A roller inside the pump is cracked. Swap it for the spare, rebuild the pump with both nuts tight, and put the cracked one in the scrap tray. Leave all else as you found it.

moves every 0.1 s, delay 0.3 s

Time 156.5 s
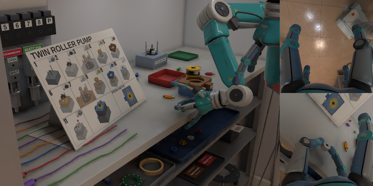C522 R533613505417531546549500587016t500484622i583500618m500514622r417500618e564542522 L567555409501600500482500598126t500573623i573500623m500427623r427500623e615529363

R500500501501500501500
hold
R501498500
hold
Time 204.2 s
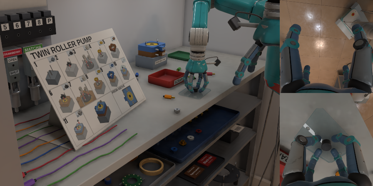C522 R556615553500600500442500418032t500478623i523500623m500523623r477500623e575528614 L567555409501600500482500598126t500573623i573500623m500427623r427500623e615529363

Rt500500502i501500502m500498502r501500502
Rt500504498i493500497m500492497r507500497
Rt500514491i479500487m500479486r520500487
Rt500521485i471500478m500471477r529500478
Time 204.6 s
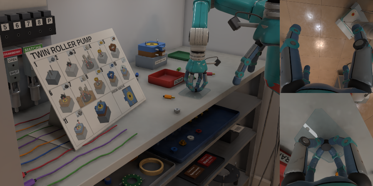C522 R556615553500600500442500418019t500483623i517500623m500516623r483500623e575528614 L567555409501600500482500598126t500573623i573500623m500427623r427500623e615529363

Ri473500480m500473479r527500480
Ri474500482r526500482
Rt500519488m500474481
hold
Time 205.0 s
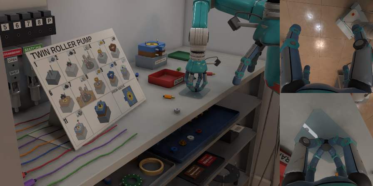C522 R556615553500600500442500418015t500485621i515500621m500513621r486500621e575528614 L567555409501600500482500598126t500573623i573500623m500427623r427500623e615529363

hold
R501491501
R499483503
R495475513
R490471524i475500483m500474480r526500481
R486470534500501500500
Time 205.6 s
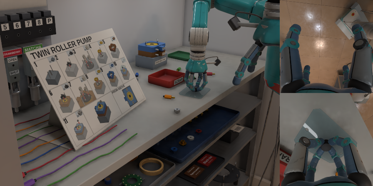C522 R556613554500600500442500418015t500485621i515500621m500514621r486500621e576527615 L567555409501600500482500598126t500573623i573500623m500427623r427500623e615529363

R484472540
R482473543e529493518
R481474544e526495515
R481476545i475499484r526499481e521497511
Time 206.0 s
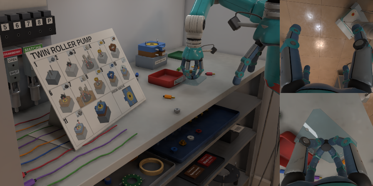C522 R551601565500600500442500419015t500485621i515500621m500514621r486500620e588523624 L567555409501600500482500598126t500573623i573500623m500427623r427500623e615529363

R482477545500501500500
R481478545
R481479546501501500500
R481480546
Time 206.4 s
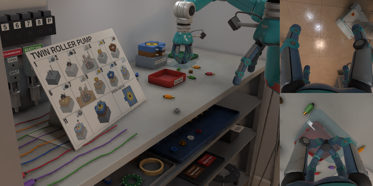C522 R542591584500600500441500419015t500485621i515500621m500514621r486500620e598522629 L567555409501600500482500598126t500573623i573500623m500427623r427500623e615529363

R481481546
R481482546t500519487i476499484r526499481
R480483546
R480485547501501501500i476499485r526499481
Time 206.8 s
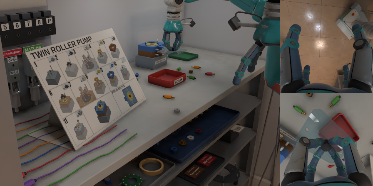C522 R534582604501600500440500420015t500485621i515500621m500514621r486500620e600522630 L567555409501600500482500598126t500573623i573500623m500427623r427500623e615529363

R480486548e485498492
R480488548500501500500
R480492547
R483500542
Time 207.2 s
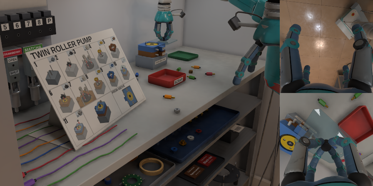C522 R525576625500600500440500420015t500485621i515500621m500514621r486500620e596522628 L567555409501600500482500598126t500573623i573500623m500427623r427500623e615529363

R486507535i476499485r526499481
R492513521i476499485m500473480r526499481
R497515509i476499485r526499481
R500509503i476499485r526499481
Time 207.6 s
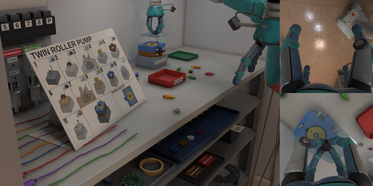C522 R517575644500600499439499420015t500485621i515500621m500514621r486500620e584526622 L567555409501600500482500598126t500573623i573500623m500427623r427500623e615529363

Ri476499486r526499481
Ri476498486r526499481
Ri476498485r526499481
R501499500501501500500i476498485r526498481
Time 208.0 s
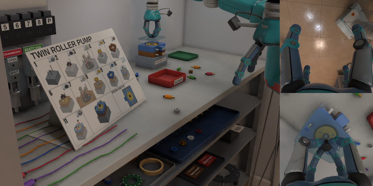C522 R515580648500600499439500420015t500485621i515500621m500514621r486500620e582528621 L567555409501600500482500598126t500573623i573500623m500427623r427500623e615529363

R500500500501504500500i476498485r526498481
R499502500500507501500i476498485r526498481
R499504500i476498485r526498481
R500504500500502500500i477498485m500473479r526498481
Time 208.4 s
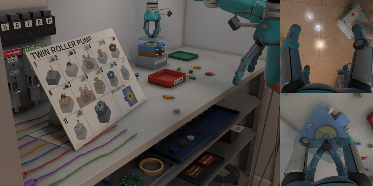C522 R515580648500600500438501421015t500485621i515500621m500514621r486500620e582528621 L567555409501600500482500598126t500573623i573500623m500427623r427500623e615529363

R501504500i477498486r526498481
R501504500i477498486r526498481
R501504500i477498486r526498481
Rt500520487i477498486m500474480r526498481
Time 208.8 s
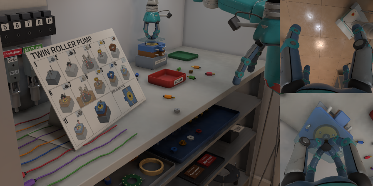C522 R514582648500600500434500425015t500485621i515500621m500513621r486500620e582529621 L567555409501600500482500598126t500573623i573500623m500427623r427500623e615529363

Ri477498486r526498481
Ri477498486r526498481
R499499500i477498486r526498481
R500502500i477498486r526498481
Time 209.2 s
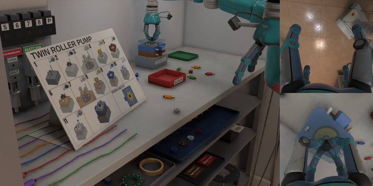C522 R515584648500600500434500425015t500485621i515500621m500513621r486500620e582530621 L567555409501600500482500598126t500573623i573500623m500427623r427500623e615529363

R500506500i477498487r526498481
R500508500i477497487r526498481
R500508499i477497486r526498481
R500504499i477497486r526498481
